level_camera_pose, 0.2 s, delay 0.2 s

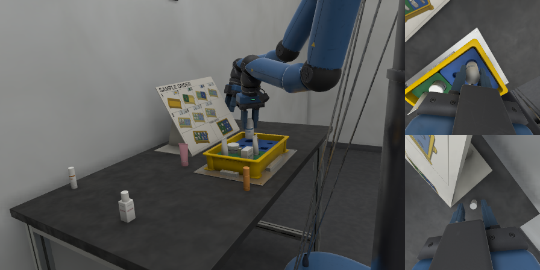R 116 290 1544, -30 94 -16, -46 0 89, 40. L 161 278 1133, -4 98 17, 98 0 22, 30. Base. Camera 1167, -2 26 96, 100 6 0
R529572636470594484454500589040 L540569533496598517598500522030 B500500500

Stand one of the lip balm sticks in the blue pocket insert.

R529579636470594485454500589040 L540572533496598517598500522000
